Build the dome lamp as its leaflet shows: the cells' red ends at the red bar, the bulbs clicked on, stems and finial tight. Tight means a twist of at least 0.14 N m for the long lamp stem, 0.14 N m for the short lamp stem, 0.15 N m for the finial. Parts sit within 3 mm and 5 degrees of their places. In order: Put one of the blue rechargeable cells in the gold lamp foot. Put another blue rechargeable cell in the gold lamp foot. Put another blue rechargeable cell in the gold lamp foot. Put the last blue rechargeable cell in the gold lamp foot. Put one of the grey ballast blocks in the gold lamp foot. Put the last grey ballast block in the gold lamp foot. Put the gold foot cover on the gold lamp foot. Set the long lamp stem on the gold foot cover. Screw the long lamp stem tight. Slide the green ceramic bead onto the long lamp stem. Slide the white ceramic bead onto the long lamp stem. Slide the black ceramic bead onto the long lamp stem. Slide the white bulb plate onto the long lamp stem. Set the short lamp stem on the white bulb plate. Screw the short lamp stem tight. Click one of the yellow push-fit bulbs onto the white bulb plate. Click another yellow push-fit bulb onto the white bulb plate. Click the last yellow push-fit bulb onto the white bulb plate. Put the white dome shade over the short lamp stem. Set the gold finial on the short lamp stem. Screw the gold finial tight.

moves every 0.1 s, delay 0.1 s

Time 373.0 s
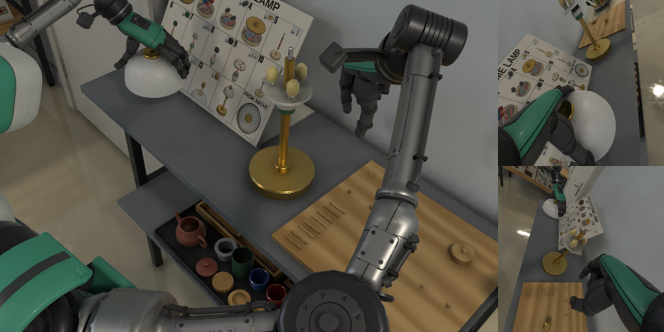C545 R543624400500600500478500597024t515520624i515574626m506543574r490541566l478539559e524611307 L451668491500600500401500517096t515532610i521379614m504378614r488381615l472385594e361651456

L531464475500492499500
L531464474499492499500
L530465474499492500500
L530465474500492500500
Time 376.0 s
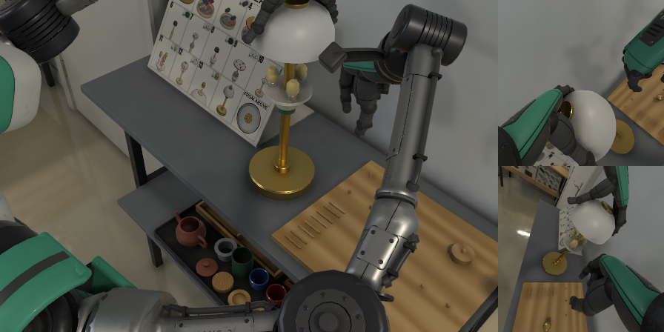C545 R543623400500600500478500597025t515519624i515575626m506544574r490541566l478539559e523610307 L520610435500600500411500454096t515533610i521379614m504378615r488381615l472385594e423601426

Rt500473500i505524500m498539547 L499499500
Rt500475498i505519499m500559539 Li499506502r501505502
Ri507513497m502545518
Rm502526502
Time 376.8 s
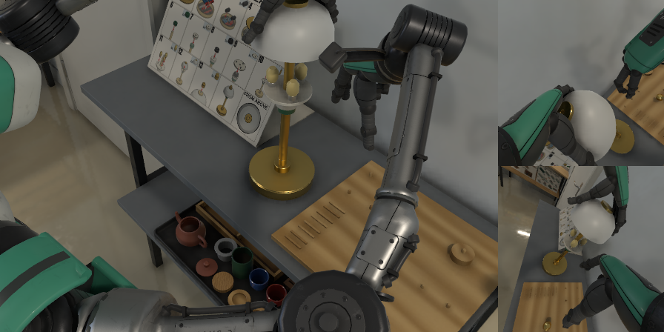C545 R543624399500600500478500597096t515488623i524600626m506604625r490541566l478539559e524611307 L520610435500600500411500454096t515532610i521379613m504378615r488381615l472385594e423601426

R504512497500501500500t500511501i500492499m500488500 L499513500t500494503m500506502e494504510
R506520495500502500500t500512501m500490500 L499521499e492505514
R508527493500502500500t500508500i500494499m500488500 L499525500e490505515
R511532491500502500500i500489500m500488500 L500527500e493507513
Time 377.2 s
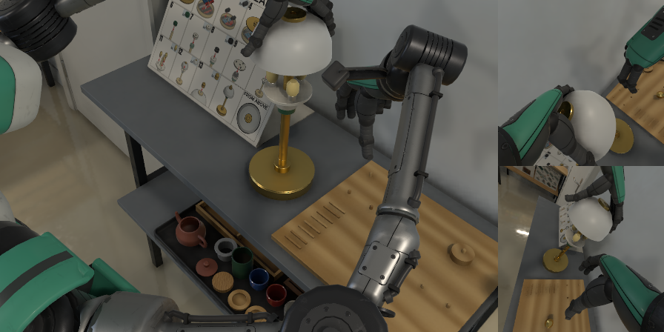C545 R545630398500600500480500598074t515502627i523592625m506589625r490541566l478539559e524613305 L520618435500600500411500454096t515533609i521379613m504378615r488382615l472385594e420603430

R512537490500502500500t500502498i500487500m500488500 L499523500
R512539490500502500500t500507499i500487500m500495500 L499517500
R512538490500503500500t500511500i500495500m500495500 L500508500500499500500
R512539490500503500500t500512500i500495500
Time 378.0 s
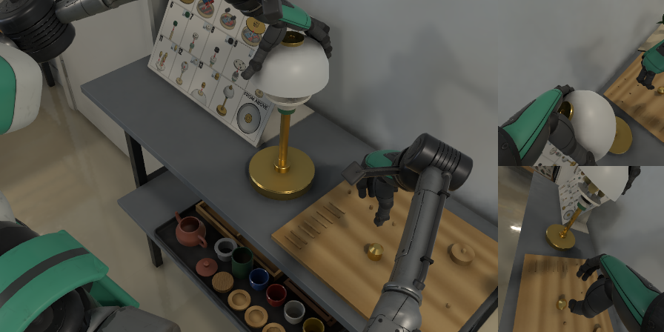C545 R556664390500600500487500599044t515515624i523573625m506573625r490541566l479539559e523624294 L520627435500600500411500454096t516533609i521379613m503378615r488382615l472385594e418607435

R511535491t500509499i500497500m500497500r500500498l500500499
R509530492500502500500t500501500i500501500m500501500r500501500l500500501 Lt498493504m501505502r501504501
R507522494t500501500
R505514496t500498500r500500501l500500501
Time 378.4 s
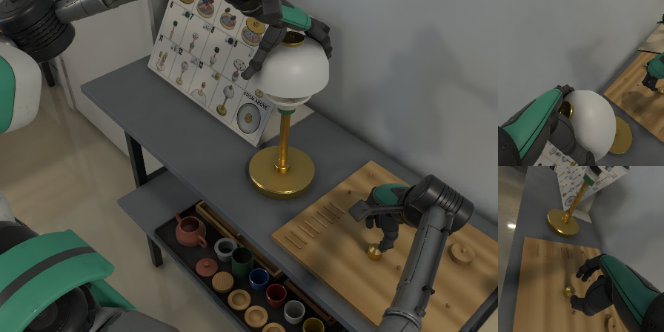C545 R561679386499600500490500599037t515521624i523572625m506572625r490540565l479539559e523628292 L520627435500600500411500454096t515533609i521379613m504378615r488382615l472385594e418607435

R502508498t500499500 L499499500m501506502r501505502
hold
hold
hold
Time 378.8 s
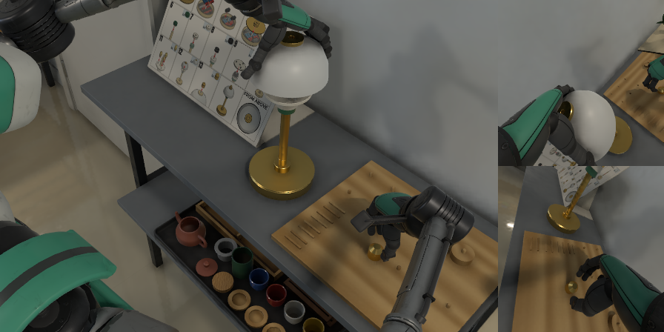C545 R562682385500600500490500600040t515519624i524574625m506574625r490540566l479539560e523629292 L520627435500600500411500454096t515533609i521379613m504378615r488382615l472385594e418607435

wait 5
L500501499
L501502499
L501504500
L500505500
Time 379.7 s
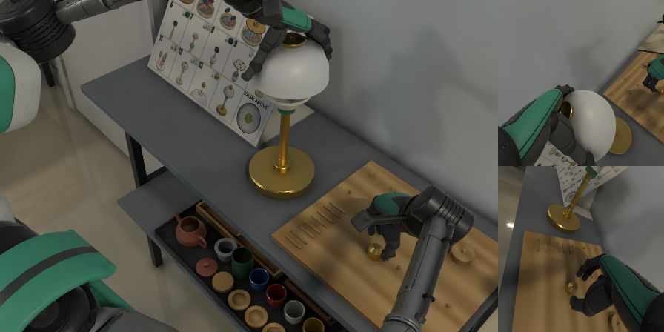C545 R562682385500600500490500600040t515519624i524574625m506574625r490540566l479539560e523629292 L520628435500600500411500454096t515533609i521379613m504378615r488382615l472385594e418607435

L499505500t500493504i498505503r501506502
L499504500
L500505500
L500505500
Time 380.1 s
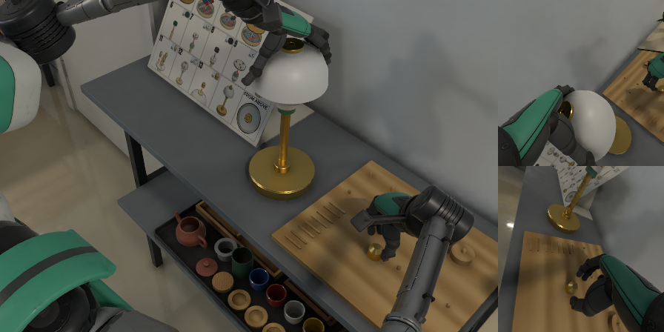C545 R562682385500600500490500600040t515519624i524574625m506574625r490540566l479539560e523629292 L520631435500600500411500454096t515533609i521379614m504378615r488382615l472385594e418609436

L499505500
L499505500
L500505500
L500505499
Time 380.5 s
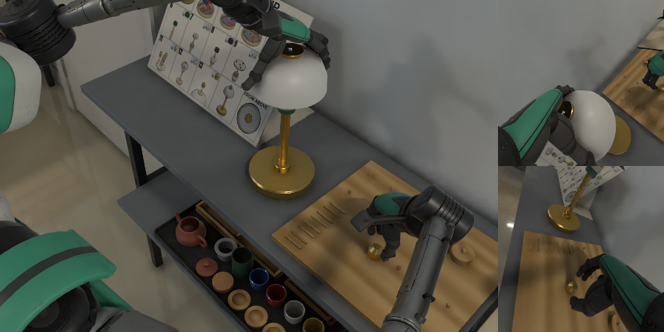C545 R562682385500600500490500600040t515519624i524574625m506574625r490540566l479539560e523629292 L520633435500600500411500454096t515533609i521379614m504378615r488382615l472385594e417610437

L500503499
L500501500
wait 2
Li499505502m501505502
R500501500t500505500i500495500m500495500 Lt499497502i499502501m500502501r500503501
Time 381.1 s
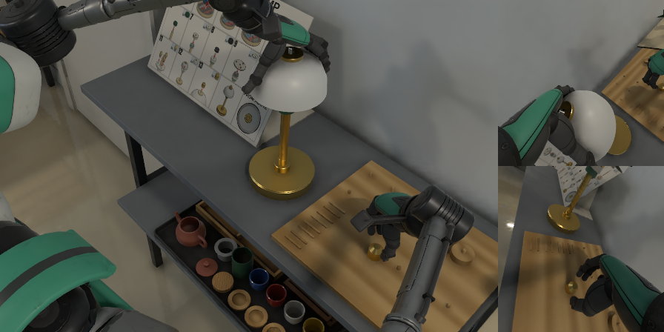C545 R562682385500600500490500600040t515519624i524574625m506574625r490540566l479539560e523629292 L520634435500600500411500454096t515533609i521379614m504378615r488382615l472385594e417610437

R500504500500501499500 L500499499500499500500t500500499i500499500m500500499r500499500
R499507500 L500499499500498500500t500501499i500499499m500499499r500499499l500499499
R499509500t500504500i500495500m500495500 L499498500t500502498i500498498m500498498r500498499l500498498
R499510501t500503500i500495500m500495500 L498494501i500498498m500498498r500498498l500497497
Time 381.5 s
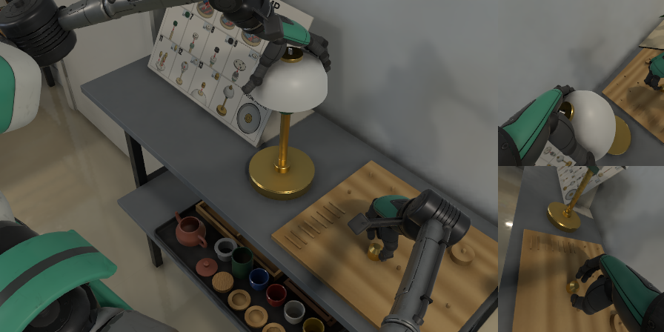C545 R562685385500600500491500600029t515525624i524569625m506569625r490540566l479539560e523629292 L520634435500600500412500452096t515535608i521377613m503376614r487380614l472384593e417610437

R499509501t500503500m500495500 L496488503501501500500i500497497m500497497r500497497l499496497
R499507500t500504500i500495500m500495500 L491483507501505500500t500501499i500494495m500494495r500494495l499495495
R499505500t500504500i500495500m500495500 L484480513500509500500r500492493l498493492
Rt500501500i500499500m500495500 L476482520500514500500m501497497r500492493
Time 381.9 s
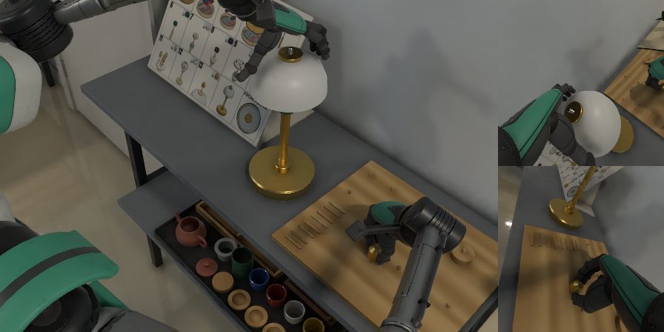C545 R562688386500600500491500600021t515528624i524564626m506563625r490540566l479539560e523630292 L516627438500600501409501459096t515536606i521371608m503371609r487374609l470379588e414608439

Rt500504499i500499499m500499499 L471486526500517500500
Rt501510497i499497498m500497498r500500497l500500498 L469491528500518500500e473504521
Rt501515496i499494498m500496497l501500497 L468494528500518500500
Rm500495497r500500497 L468496527500518500500
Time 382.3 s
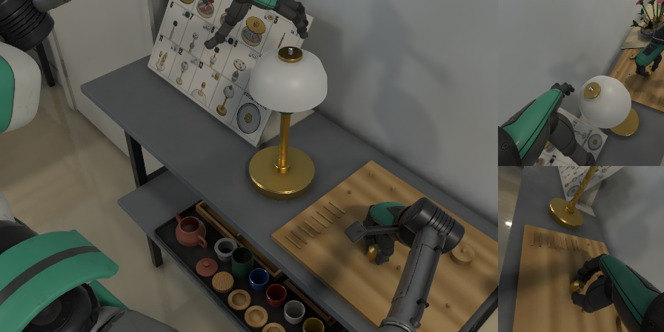C545 R561688386500600500491500600019t516529624i524563625m506563625r490540564l479539558e523630292 L503623450501600501401501484096t515536606i521370607m504370608r487369604l469376584e402611448

R500499500i499493499m500493498r500500497l501501497 L468497527499519501500
R500496501r500500497 L468496528499519501500
R499491501i499493498l500500498 L469496528500518500500
R497482504501499500500r500500497l500500498 L471497525500517500500
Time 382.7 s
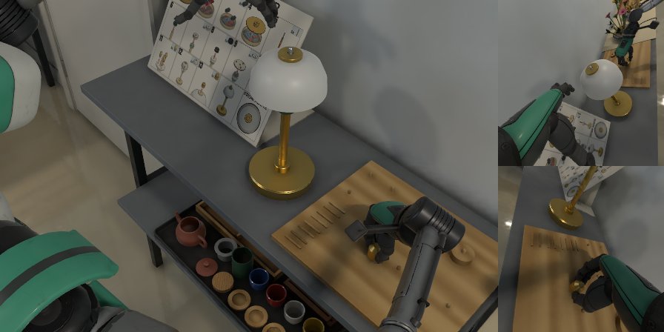C545 R561687386500600500491500600018t515530624i524563626m506562625r490540561l479540555e523630292 L491622460501600500400501509096t515536606i521370607m504370608r487369604l469376584e396614452

R494474508501498500500 L474497522500515501500
R489466513500495500500 L481497516500511501500
R486460518499493500500r500501498l500501498e504487514 L488498510500506500500
R484457522499492500500 L494500505500503500500e497497501
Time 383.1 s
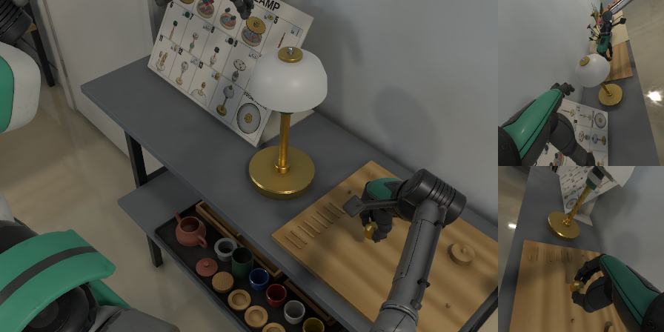C545 R558675390500600501486499599018t515529624i524563625m506562625r490540559l479540553e523628293 L481620469500600500404500529096t515536606i521370607m504370608r487369604l469376584e392615454

R482455524500492500500
R481456524500491500500r500501499l500501499 L500499500
R482456523500491500500
R482456524500492500500
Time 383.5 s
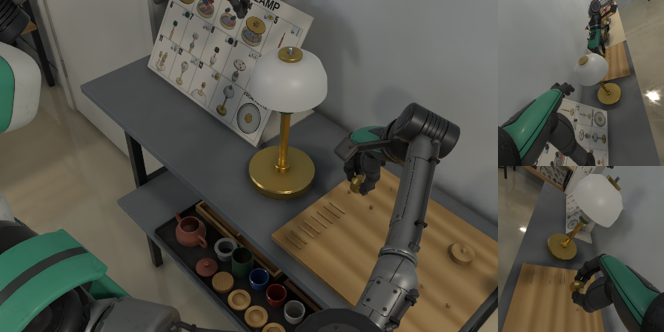C545 R550656401501600500473500596018t515529624i524563625m506562625r490541557l478541552e525622302 L480621470500600500405500530096t515536606i521370607m504370608r487369604l469376584e391615454

R481456524500492500500r499501499e500481529
R481456524500491500500e498479531 Le498498500
R481455524500491500500e495478533
R482458524499491500500
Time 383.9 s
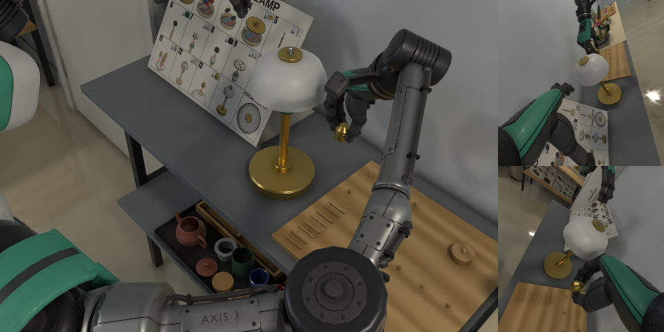C545 R542637411501600500460500592018t515529624i524563625m506562625r490542556l478542551e525614315 L480621470500600500405500530096t515536606i521370607m504370608r487369604l469376584e391614454

R482456526500491500500
R479460527500491500500
R477463529500490500500
R475468531500489499500
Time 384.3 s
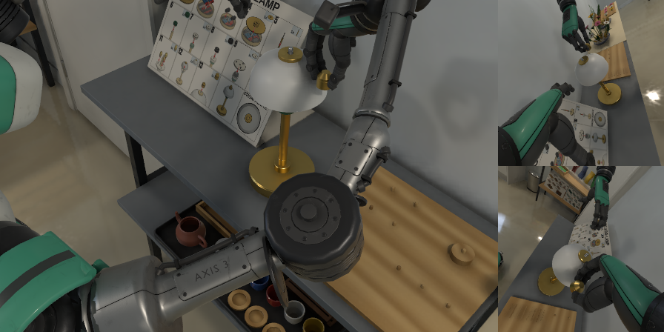C545 R532616424500600500446500584018t515529624i524563625m506562625r490542556l478542551e518603337 L480620470500600500405500530096t515536606i521370607m504370608r487369604l469376584e391614454

R475474532500488499500
R479483528500490500500
R484491521500493500500
R492498511500496500500
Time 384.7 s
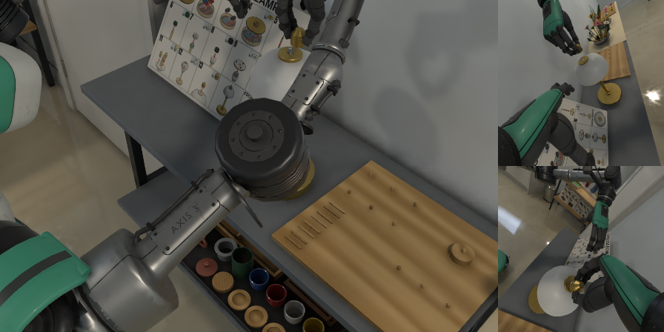C545 R523609435500600500435500576018t515529624i524563625m506562625r490542556l478542551e508599354 L480621470500600500405500530096t515536606i521370607m504370608r487369604l469376584e391614454

R497502504
hold
hold
hold
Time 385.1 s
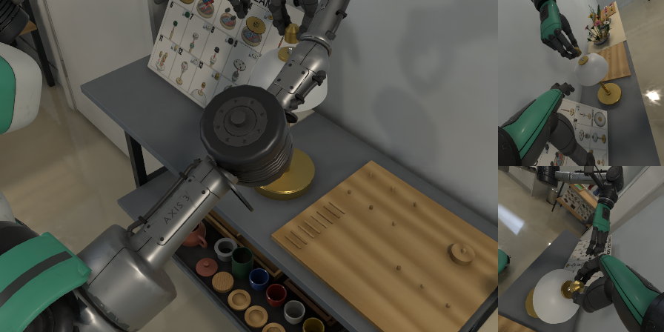C545 R522609437500600500433500574018t515529624i524563625m506562625r490542556l478542551e503598359 L480621470500600500405500530096t515536606i521370607m504370608r487369604l469376584e391614454

hold
hold
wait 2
Lt505497502i501499499m500499500
R499500500 Lt533476511i502496497m500498501r500499500
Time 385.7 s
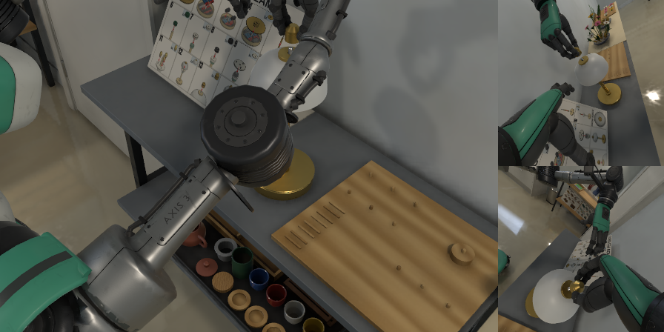C545 R522609437500600500433500574018t515529624i524563625m506562625r490542556l478542551e503598359 L480621470500600500405500530096t515536606i521370607m504370608r487369604l469376584e391614454

Lt559444505i504491494m500487500r499495499l498500500
Lt562412487i505489492m500482497r497490496l495500500
Lt530397465m500483495r496491496l492499499
Lt490410459m500490494r496492495l493502501
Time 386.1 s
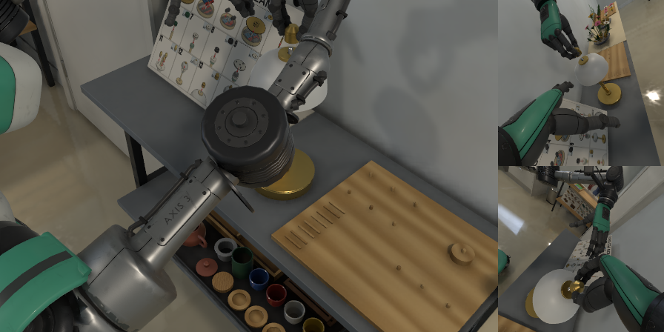C545 R522609437500600500433500574018t515529624i524563625m506562625r490542556l478542551e503598359 L480621470500600500405500530096t582471607i525360600m504354606r485361602l466376585e391614454

Lt472443473i501498498m500495497l495501500
Lt477476490i499502503m500499500
Lt489502506i494519518m499518514r500508508l499501501
Lt491521515i490552530m499572521r502547523l502519514
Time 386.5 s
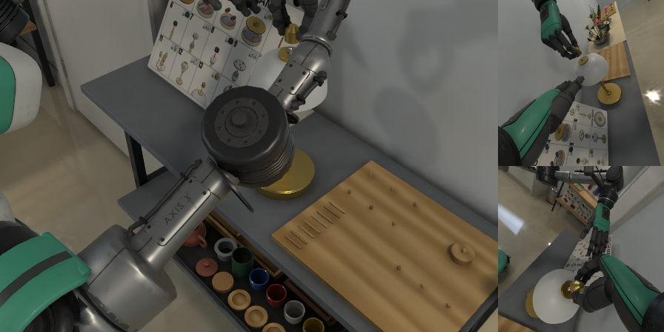C545 R522609437500600500433500574018t515529624i524563625m506562625r490542556l478542551e503598359 L480621470500600500405500530027t561398575i525362603m504350606r482357599l460377585e391614454

Lt482536514i492582524m501602489r506590505l510562515
Lt470544504i497574510m503586461r507591466l516580485
Lt470538494i500546498m502541456r505557447l513561463
Lt479525495r502517460l510525460
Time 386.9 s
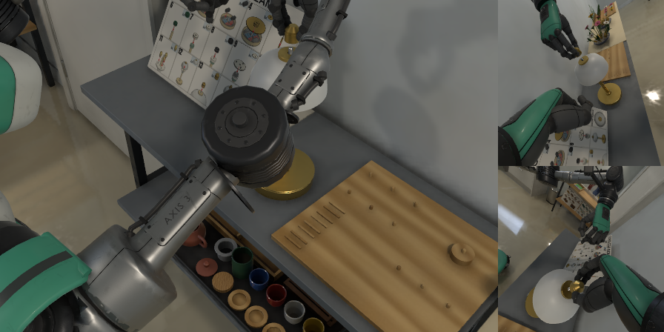C545 R522609437500600500433500574018t515529624i524563625m506562625r490542556l478542551e503598359 L480621470500600500405500530000t533443586i517446626m506455585r489458581l474458580e391614454

Lt490512498i500506498m501503492
Ri499494499m499493497r500501500 Lt495503497i501506498m500501494
Lt498502497i500503499m500500496l500500498
R499501501 Li500501500
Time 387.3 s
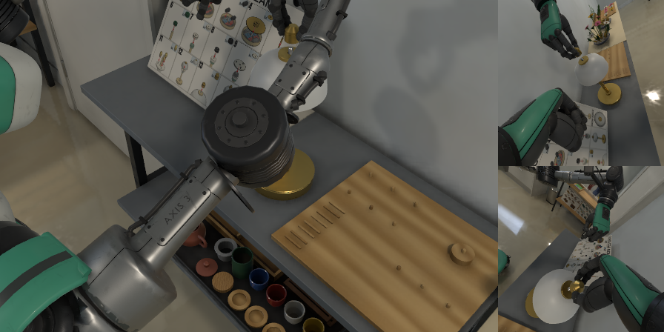C545 R522609437500600500433500574018t515530624i524563626m506562625r490543556l478542551e503598359 L480621470500600500405500530000t522455581i517454624m506457575r490460566l478462560e391614454

R499502501 Lt499501499
R500504500 Li500499500
R500505500
R500506500
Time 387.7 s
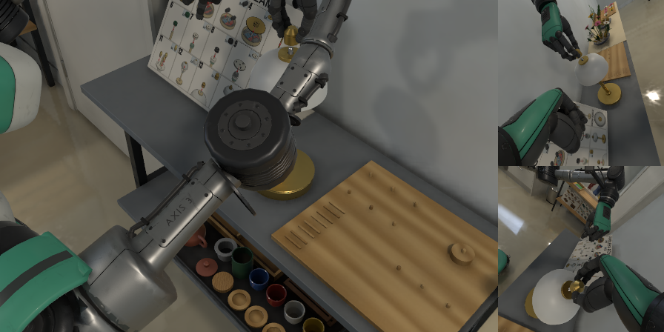C545 R522611438500600500433500574018t515530624i524563626m505562625r490543556l478542551e505599358 L480621470500600500405500530000t521456580i518454624m506456575r490460566l477461560e391614454

R500505499
R500505499e505500493
R500505500
R500505499
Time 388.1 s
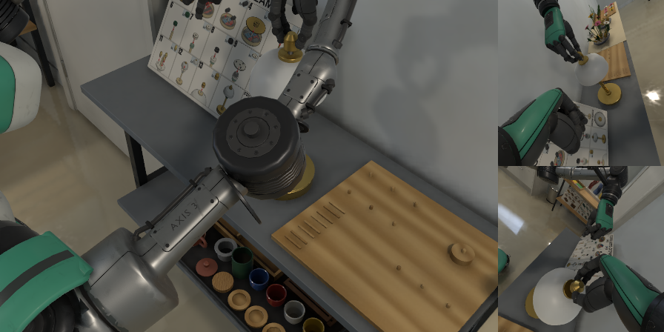C545 R522613438500600500433500574018t515530624i524563626m505562625r490543556l478542551e507600355 L480620470500600500405500530000t521456580i518454624m506456575r490460566l477461560e391614454

R500505500
hold
hold
L500502497500498499500
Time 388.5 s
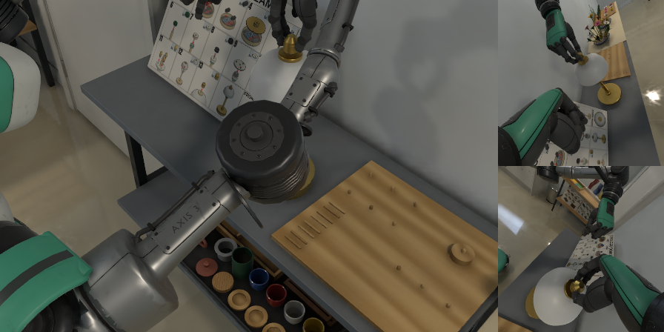C545 R522614438500600500433500574018t515529624i524562626m505562625r490543556l478542551e508601355 L480621470500600500405500530000t521456580i518454624m506456575r490460566l477461560e391614454

L501506492500496498500
L502512486500494496500
L503516480501491495500
L503522473501488493500
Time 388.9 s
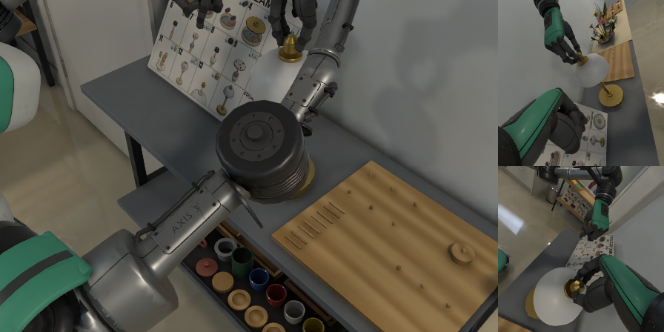C545 R522614438500600500433500574018t515529624i524562626m505562625r490543556l478542551e508601355 L481625464506600502402505521000t521456580i518454624m506456575r490460566l477461560e384619457

L504526468500486491500
L504528465500486490500
L504529464500486490500
L505529464500485490500
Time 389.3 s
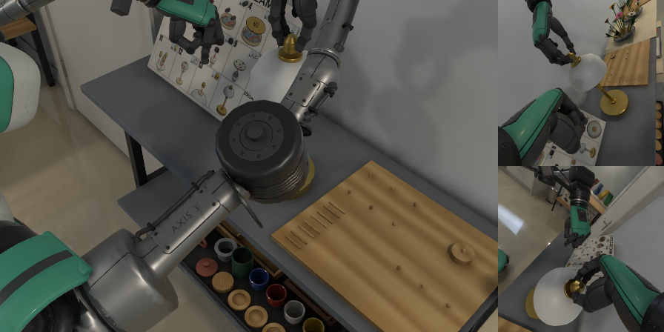C545 R522614438500600500433500574018t515529624i524562626m505562625r490543556l478542551e508601355 L484638449519598505402519500000t521456580i518454624m506456575r490460566l477461560e373627459

L505529464500485490500
L505530463500485490500
L505530465500485490500
L508531470500487491500
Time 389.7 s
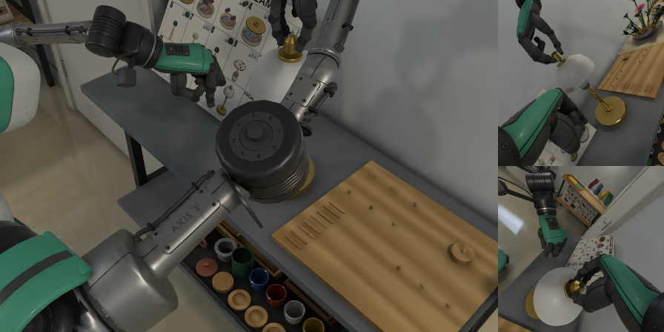C545 R522614438500600500433500574018t515529624i524562626m505562625r490543556l478542551e508601355 L486649435531595511407532481000t521456580i518454624m506456575r490460566l477461560e372632459

R500501500 L513532476500489492500
L518533486500491493500
L523535495501494494500i500498501
L527537504501497495500
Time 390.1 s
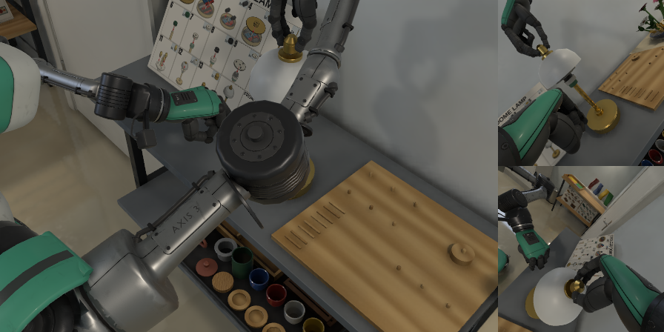C545 R522614438500600500433500574018t515529624i524562626m505562625r490543556l478542551e508601355 L493663427540590516416543467000t521456580i518454624m506456575r490460566l477461560e380641457

L529537510501499496500
Ri499493498m501494498 L528535512502499497500e514516492
L525530512
L520524510501500498500
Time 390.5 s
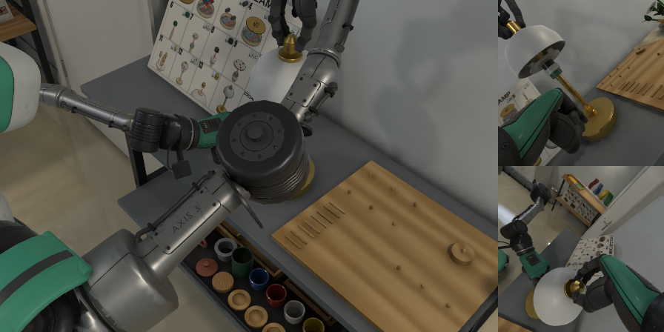C545 R522614438500600500433500574018t515529624i524562626m506562625r490543556l478542551e508601355 L505678431544588519419547466000t521456580i518452625m506456575r490460566l477461560e387651454

L514518507
L509511504
L505505503
hold
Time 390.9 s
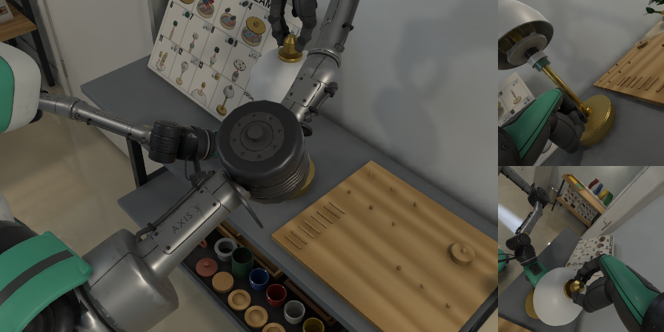C545 R522614438500600500433500574018t515529624i524562626m506562625r490543556l478542551e508601355 L511685433545587519419549467000t521456580i518452625m506456575r490460566l477461560e390655451

L500500501
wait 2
L500500500
L500503500
L500506500
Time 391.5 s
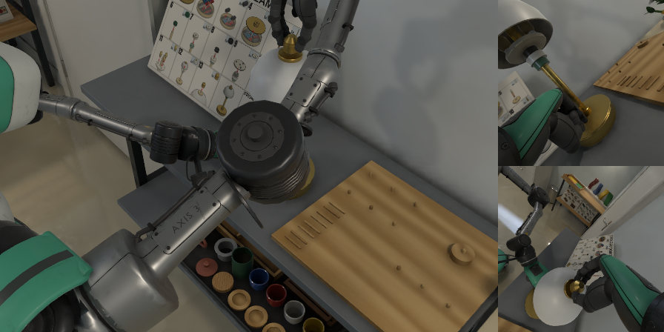C545 R522614438500600500433500574018t515529624i524562626m506562625r490543556l478542551e508601355 L511686434545587519419549467000t521456580i518452625m506456575r490460566l477461560e390655451

L500507500
L500506500
L500508500i499500500
L500510500
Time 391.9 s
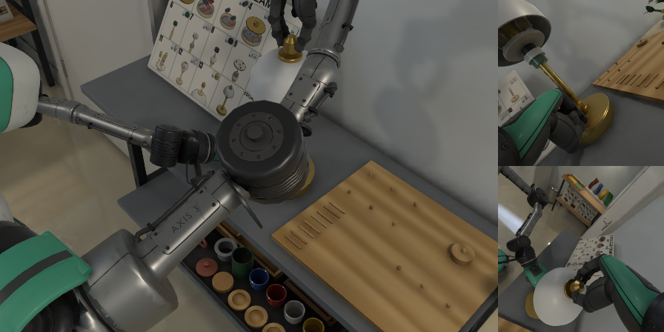C545 R521614438500600500433500574018t515529624i524562626m506562625r490543556l478542551e508601355 L511687433546587519420549467000t521456580i518452625m506456575r490460566l477461560e390656451

L500511501
R501501500500499500500
hold
hold
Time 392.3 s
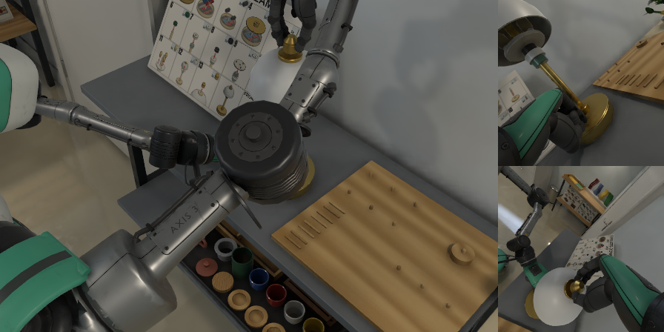C545 R521614438500600501433500574018t515529624i524562626m506562625r490543556l478542551e508601355 L511687433546586519420550467000t521456580i517451625m506456575r490460566l477461560e390657450

R500501500500506500500
R500501500500514500500 L501512502i500502499
R501501500500528500500t503514496i498494497 L501514501
R501501500500541500500e516491459 L501516501
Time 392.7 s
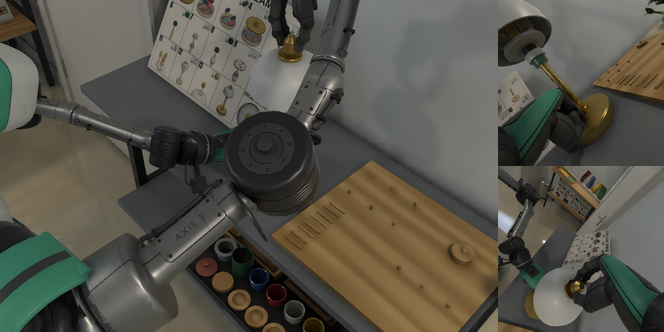C545 R521614438501600500451500587018t513529624i524561625m506562625r490543556l478542551e513601347 L511687433547586519420551467000t521456580i517451625m506456575r490460566l477461560e390657450

R500501499501548500500 Li500501500
R500501500501551500500 L501517502i499500500
R500501500501551500500e492476481 Li500501500
R499501501501551500500t505513497m499492497 L501518502i500504499
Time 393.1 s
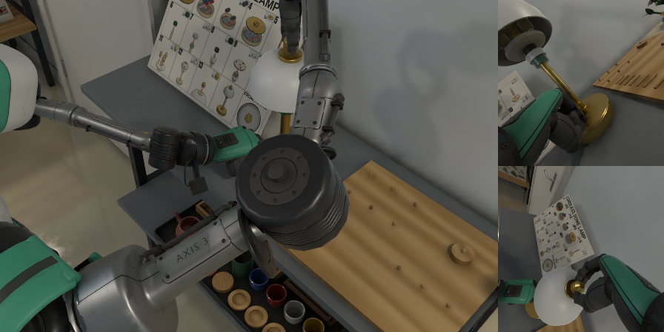C545 R521614437501600500523499597018t513530624i523563625m506563625r490543556l478542551e514593334 L511687433547586519420551467000t521456580i517450625m506456575r490460566l477461560e390658450

R499501501501551500500
R499500502500551500500e476477516 Li501505498
R499500502500551500500t505511497i499491498m500491496 Li501506498
R499500502500552500500e468484534
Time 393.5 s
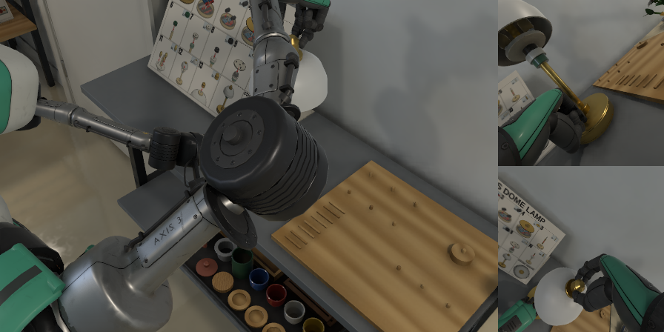C545 R521614437500600501584500554018t515531624i524564625m505563625r490543556l478542551e504584340 L511687433547586519421551467000t521456580i517450625m506456575r490460566l477461560e390658450

R499500503501552500500
R499499503500549499500t502511497i498490497 Li501506498
R499499503500531499500 Li501506498
R499499503500512499500 Li501507498
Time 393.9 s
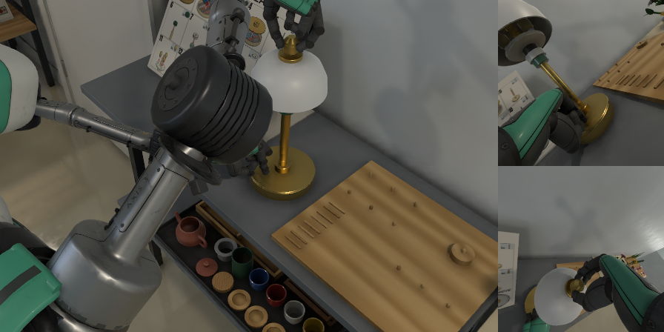C545 R520615437500600501600500495018t517531624i524564626m506563625r490543556l478542551e494582353 L511687433547586519421551467000t521456580i517451625m506456575r490460566l477461560e390658450

hold
hold
R501501502t501511497
Li501507497
Li501508497
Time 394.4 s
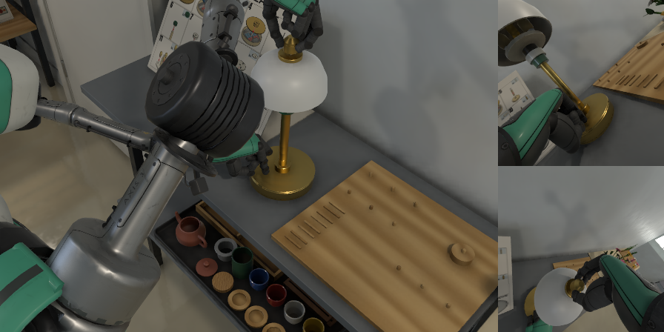C545 R521615437501600501599499490017t516531624i524564626m506563625r490543556l478542551e492583356 L511687433547586519421551467000t521456580i517451625m506456575r490460566l477461560e390658450

hold
R502501502
Rt500511497i498489497 Li502509497
hold
Li502510496
hold
R501501502500499500500t500506499i499495499m500496499
